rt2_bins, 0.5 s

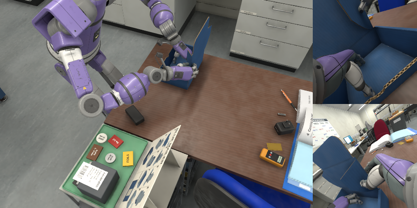R 496 76 896, -1 91 -42, 100 1 0, 14, tips 14 32 124, 21 61 126, 4 62 125, -12 61 121. L 417 192 756, 2 -1 -100, -99 16 -3, 90, tips 15 7 124, 21 -98 126, 3 -98 125, -13 -99 122. Base. Camera 768 -765 1771, -29 52 -80, 90 44 -4

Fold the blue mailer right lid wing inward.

0 129 129 128 128 128 128 255 129 133 127 128 125 126 128 125 127 128 128 128 128 128 128 128 128 128 24 128 128 128 128 128 128 128 128 128 128 128 128 128 128 128
